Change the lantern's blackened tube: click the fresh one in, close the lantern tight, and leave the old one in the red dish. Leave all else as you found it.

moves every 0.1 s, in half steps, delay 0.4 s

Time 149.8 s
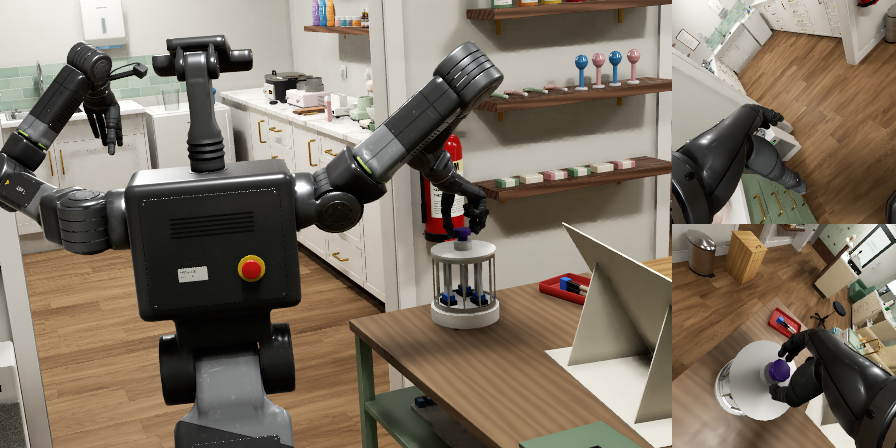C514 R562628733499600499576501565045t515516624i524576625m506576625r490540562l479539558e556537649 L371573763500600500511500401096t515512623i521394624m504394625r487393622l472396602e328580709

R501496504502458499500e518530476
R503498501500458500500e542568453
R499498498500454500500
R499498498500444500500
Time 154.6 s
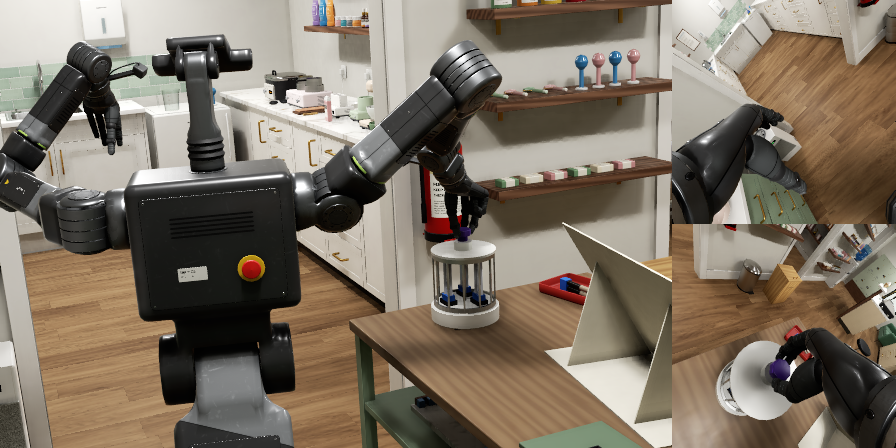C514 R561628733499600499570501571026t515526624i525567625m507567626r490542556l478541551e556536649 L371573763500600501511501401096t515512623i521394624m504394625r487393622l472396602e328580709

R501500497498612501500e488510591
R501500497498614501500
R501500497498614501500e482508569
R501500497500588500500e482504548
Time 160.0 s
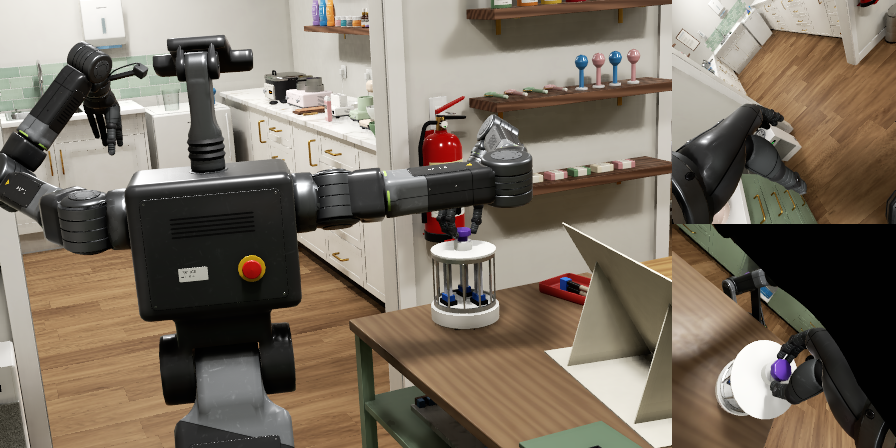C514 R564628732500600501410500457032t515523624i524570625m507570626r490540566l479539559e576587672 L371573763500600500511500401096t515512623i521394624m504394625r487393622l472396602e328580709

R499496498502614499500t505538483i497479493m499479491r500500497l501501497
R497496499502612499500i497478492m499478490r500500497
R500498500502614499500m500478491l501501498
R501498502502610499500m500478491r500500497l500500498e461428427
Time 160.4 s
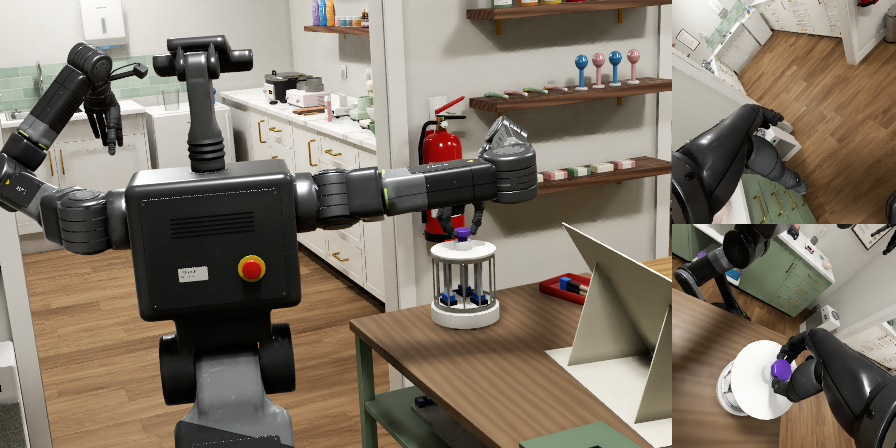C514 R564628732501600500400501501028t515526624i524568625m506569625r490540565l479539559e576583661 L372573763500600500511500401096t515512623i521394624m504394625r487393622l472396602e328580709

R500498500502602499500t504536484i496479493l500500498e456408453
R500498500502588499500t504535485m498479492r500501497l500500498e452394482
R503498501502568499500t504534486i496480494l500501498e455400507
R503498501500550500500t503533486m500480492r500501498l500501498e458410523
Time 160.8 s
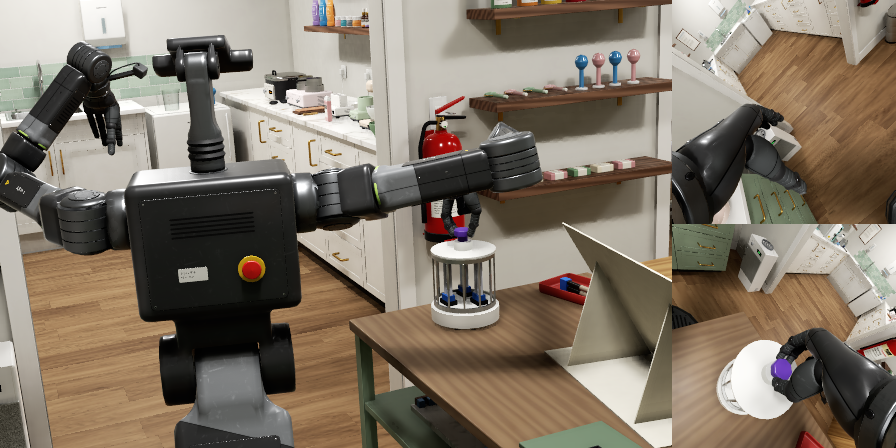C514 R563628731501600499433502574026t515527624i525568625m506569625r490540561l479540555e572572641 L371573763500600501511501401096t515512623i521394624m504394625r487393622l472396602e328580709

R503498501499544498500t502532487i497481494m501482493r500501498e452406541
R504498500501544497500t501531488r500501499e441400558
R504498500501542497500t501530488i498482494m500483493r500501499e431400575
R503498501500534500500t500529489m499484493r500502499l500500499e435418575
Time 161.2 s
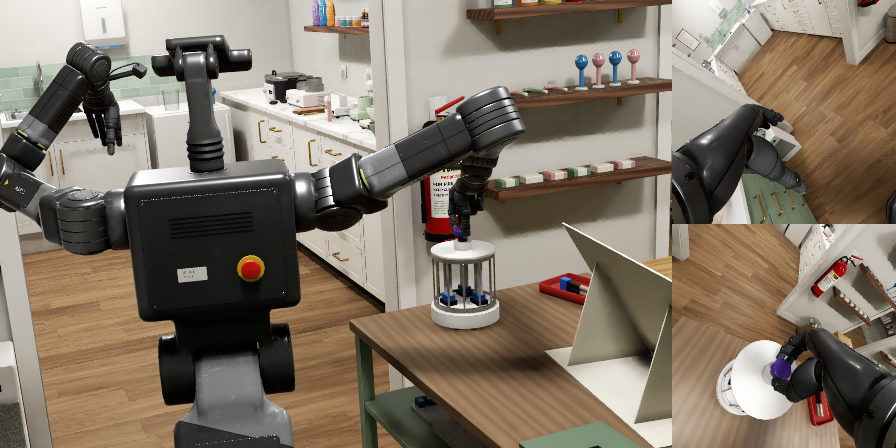C514 R562628732501600499491501600026t516527624i524568625m505568625r490541558l479541553e562552636 L371573763500600501511501401096t515512623i521394624m504394625r487393622l472396602e328580709

R499500498498528501500i497483495e465460542
R502500499500526500500t501529490i497485496m499484494e506506493
R504498499500526500500e525528475
R504498499500526500500e524526480
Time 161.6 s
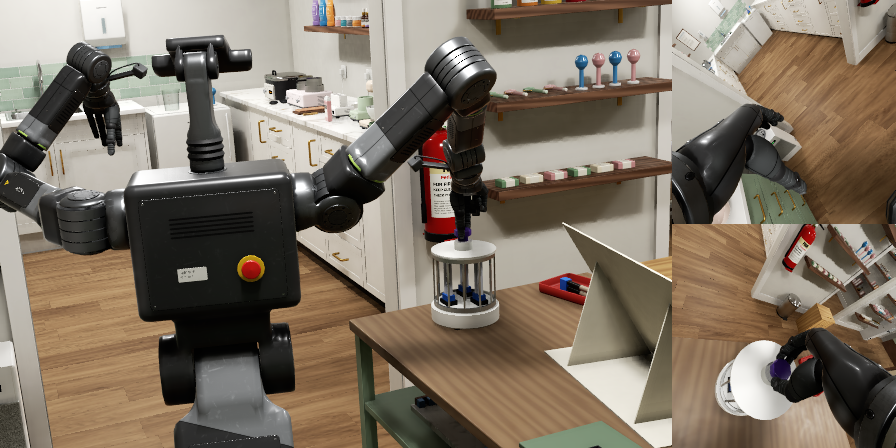C514 R562628732501600499526501597026t516526624i525567625m507568626r490542556l478542551e547528652 L371573763500600501511501401096t515512623i521394624m504394625r487393622l472396602e328580709

R504500499499526498500t502528490m500485494e518518491
R504500499499526498500i497486495e514514497
R504500499499526498500t502527490
R504500499499536498500t502528490
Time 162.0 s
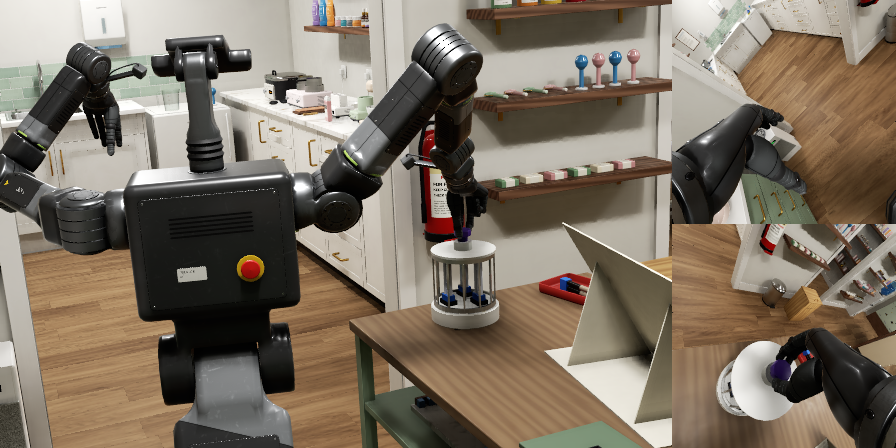C514 R561628732500600499542501591026t514526624i525567626m506568626r490543556l478542551e549530650 L371574763500600500511500401096t515512623i521394624m504394625r487393622l472396602e328580709

R504500499497568499500t503530489i497485495m499484494e512504541
R504498499498598501500t503532488i497484495m499484493e510498575
R502498499499612498500e517510592
R502498499499616498500e525528596
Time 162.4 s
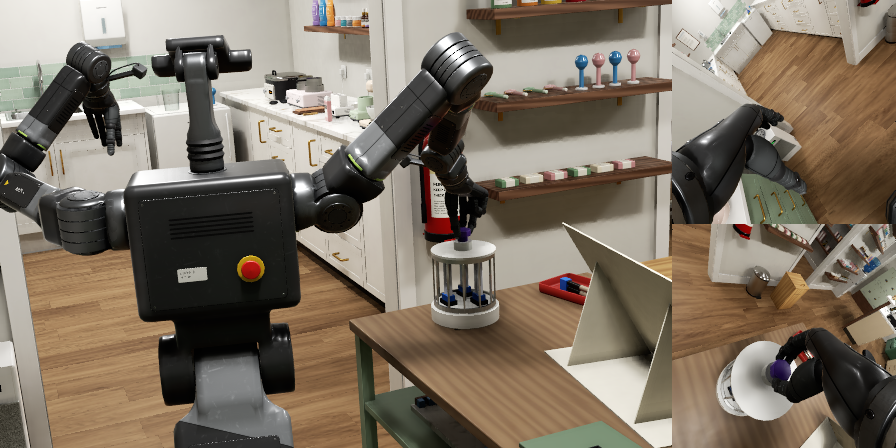C514 R561628733500600499558501582026t515526624i525566625m507568626r490543556l478541551e552533649 L371574763500600500511500401096t515512623i521394624m504394625r487393622l472396602e328580709

R503498497498616501500i497485495e514526596
R502498495498602501500
R500498496497558499500
Rt507531489i497487496m499485494
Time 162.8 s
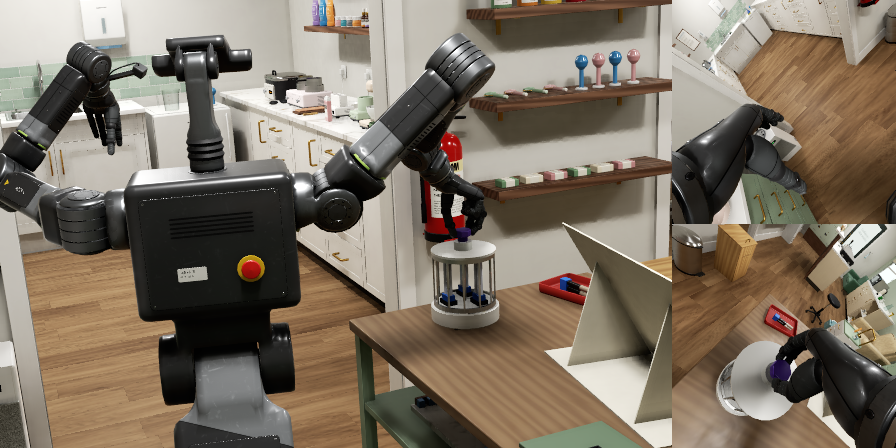C514 R561628733499600500595501532026t514526624i525566625m507568625r490543556l478542551e555534662 L371573763500600501511501401096t515512623i521394624m504394625r487393622l472396602e328580709

R500498494498504501500
Rt509530490
hold
R500498494498512501500t508529490
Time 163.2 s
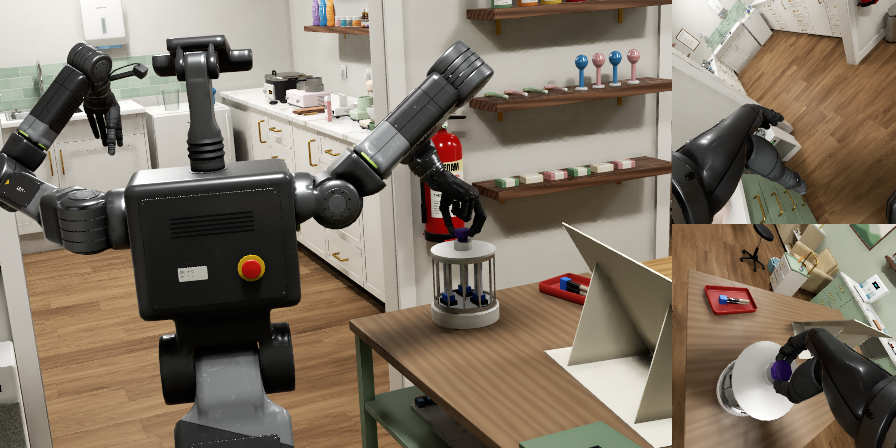C514 R562628734499600500594501467026t510526624i525565625m507568625r490543556l478541551e556538678 L371574764500600500511500401096t515512623i521394624m504394625r487393622l472396602e328580709

R500498494498546501500t509529490
R500498494498568501500
R500498494498548501500
hold
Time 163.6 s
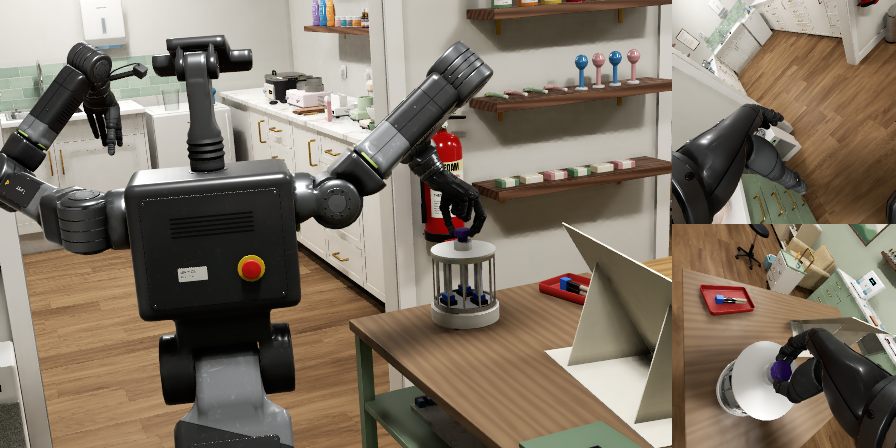C514 R562628734499600500594501465026t512525624i524565625m506568625r490543556l478541551e556538678 L371573764500600500511500401096t515512623i521394624m504394625r487393622l472396602e328580709

R498498494
Rt511529490i497488496
hold
Rt508520495i498492498m499490497
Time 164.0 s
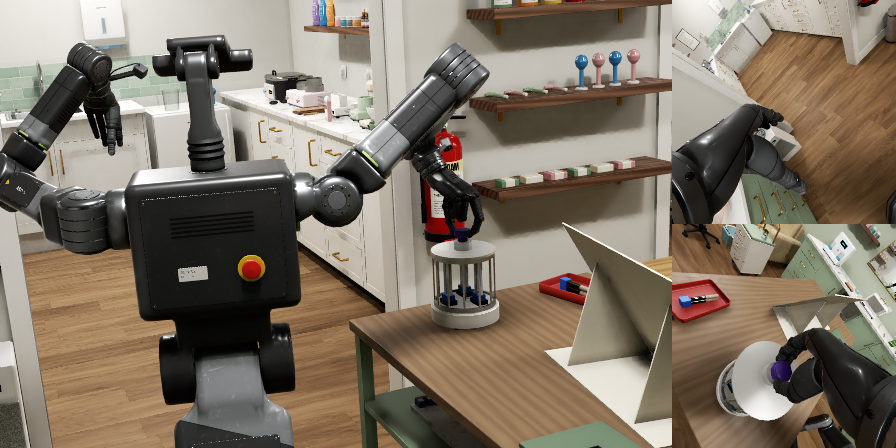C514 R563628734499600500577501436026t511525624i524565625m506568625r490543556l478541551e556539684 L371574764500600500511500401096t515512623i521394624m504394625r487393622l472396602e328580709

Rt502505499i500498499m500498499
Rt500499500i500501500m500501500
R498498494t500499500i500501500m500501500
R498492494t500499500i500502500m500502500
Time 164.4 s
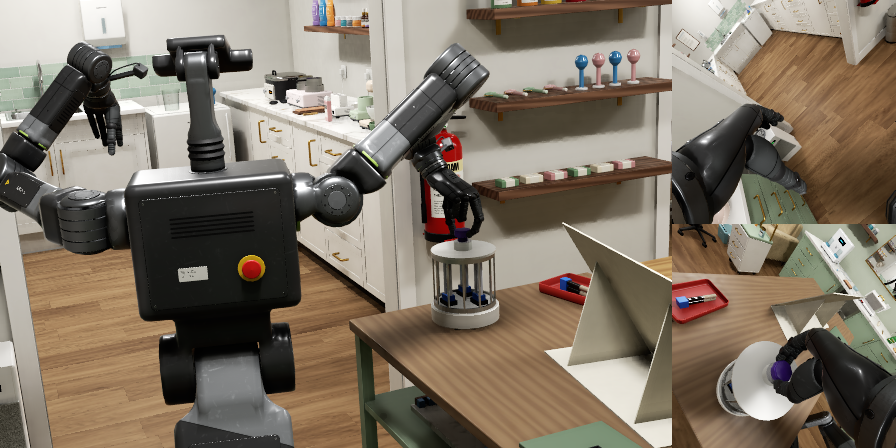C514 R563628734499600500577501436026t511525624i524565625m506568625r490543556l478542551e556539684 L371573764500600500511500401096t515512623i521394624m504394625r487393622l472396602e328580709

R498476494t500499500i500502500m500503500
R497458497t501494500i500507500m500506500r500499502l500499501
R497444499500496500500t503489500i499512500m500511500r500496504l501498505
R493434494500490500500t504487500i499515500m500514500r500499505l500499504
R486420486500480500500t503487500i499515500m500514500r500499503l500499503
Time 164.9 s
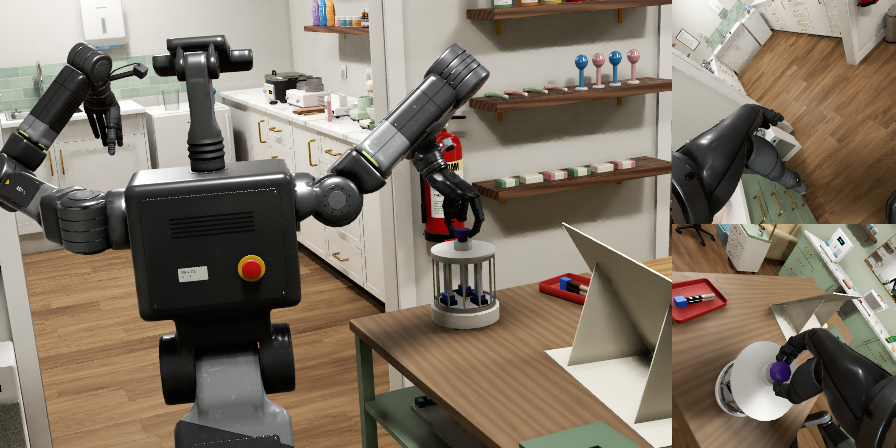C514 R563628734498600500576501435032t510522624i525567625m506570626r490543556l478542551e556539684 L371573764500600500511500401096t515512623i521394624m504394625r487393622l472396602e328580709

R475418475500472500500m500508500r500501504l501499504
R462432457500470500500t501496500l501499504
R452452448500474500500r500501503e509502430
R455474451500480500500r500500502e513512445
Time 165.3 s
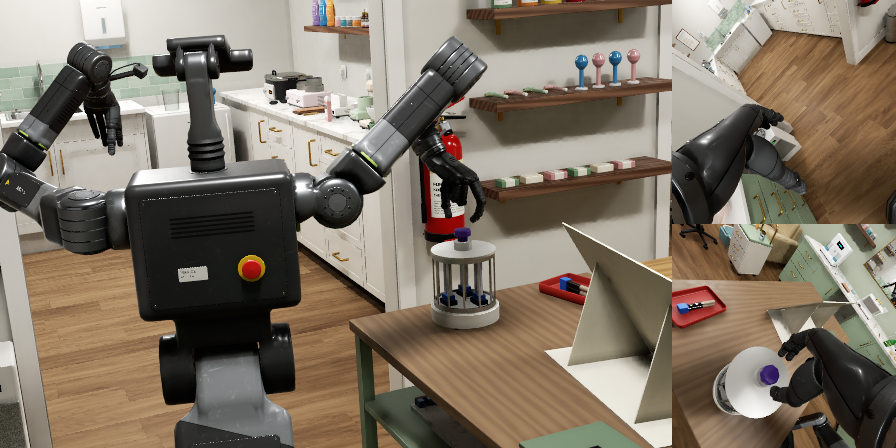C514 R562617733498600500578501438053t513512624i524579625m507582626r490540560l478540554e554535679 L371573764500600500511500401096t515512623i521394624m504394625r487393622l472396602e328580709

R466492464500488500500l500500501e506508467
R482498481
R492498497498498501500r500499501
hold
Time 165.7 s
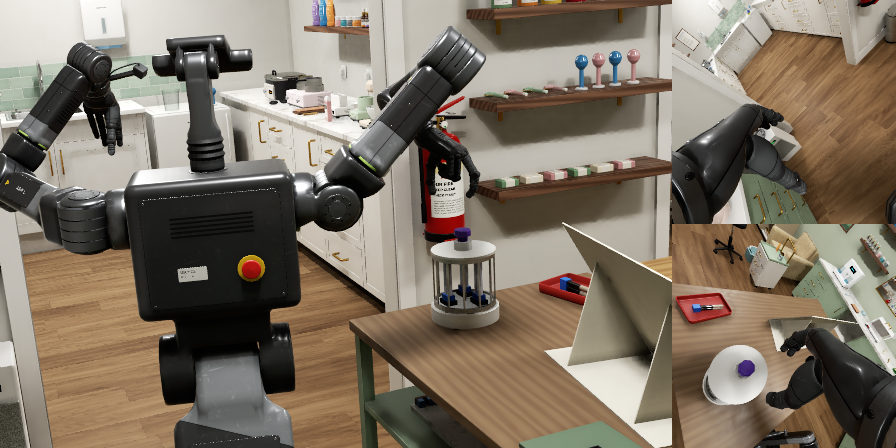C514 R553602724499600500590501457070t515504624i523589625m507589626r490542564l479539559e553532662 L371573763500600500511500401096t515512623i521394624m504394625r487393622l472396602e328580709

hold
hold
hold
hold
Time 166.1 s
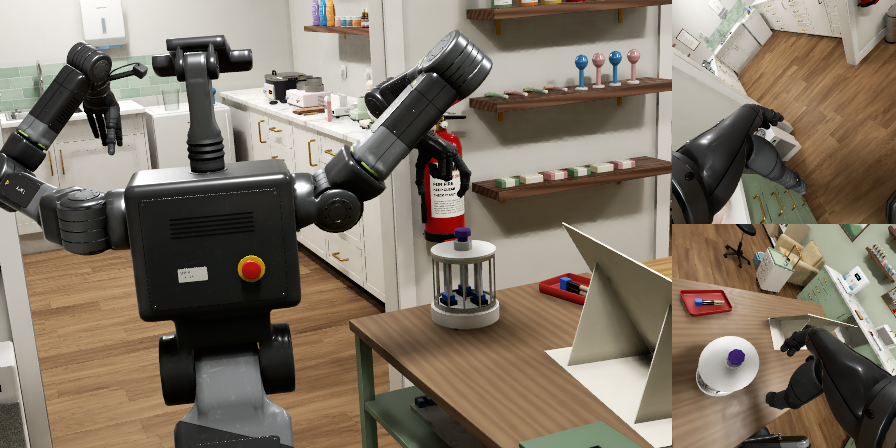C514 R550602721499600500592501460070t515504624i523589625m507589626r490541565l479539559e553532660 L371573763500600501511501401096t515512623i521394624m504394625r487393622l472396602e328580709

hold
hold
hold
hold
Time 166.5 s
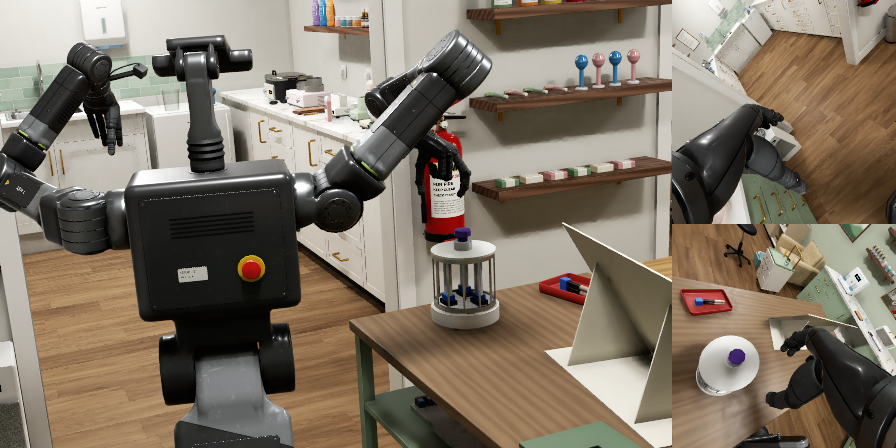C514 R550602721499600499592501461070t515504624i523589625m507589626r490540566l479539559e553532660 L371573763500600501511500401096t515512623i521394624m504394625r487393622l472396602e328580709

hold
hold
hold
hold
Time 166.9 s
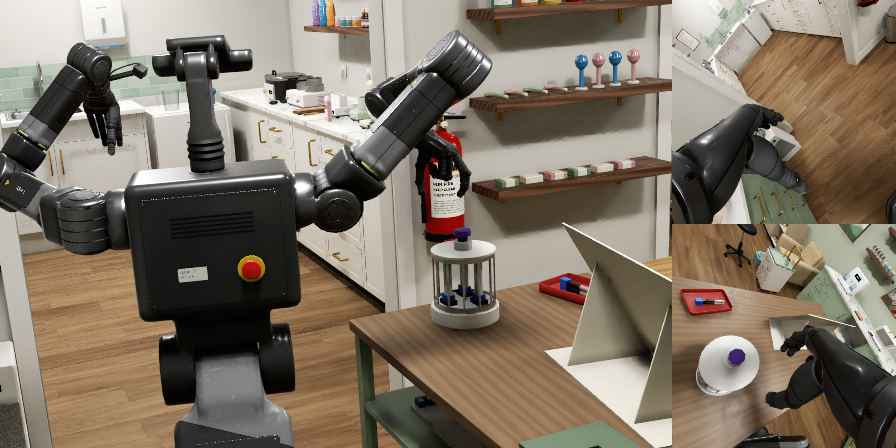C514 R550602721499600499592501461070t515504624i523589625m507589626r490540566l479539559e553532660 L371573763500600501511500401096t515512623i521394624m504394625r487393622l472396602e328580709

done
